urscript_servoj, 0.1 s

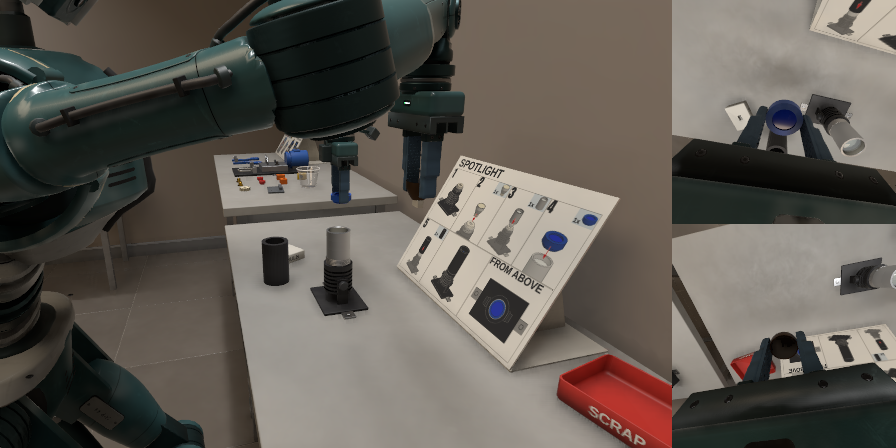R joints 105 36 -88 85 -78 102 -129, 504 -181 292, 0 0 -100, 0 100 0, 34. L joints 88 38 -81 82 -93 97 40, 537 217 185, 0 0 -100, -6 -100 0, 46. Torso joints 387. Base. Camera 209 -683 419, 32 90 -30, 94 -33 0
servoj([1.8410, 0.6247, -1.5334, 1.4805, -1.3657, 1.7839, -2.2587]) # right
rq_move(177) # right
servoj([1.5375, 0.6713, -1.4197, 1.4279, -1.6160, 1.6934, 0.6946]) # left
rq_move(148) # left
set_torso([0.387])
set_base([0.000, 0.000, 0.0000])

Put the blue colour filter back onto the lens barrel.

rq_move(190) # right
servoj([1.5543, 0.6284, -1.4085, 1.4799, -1.5979, 1.7193, 0.7912]) # left
rq_move(156) # left
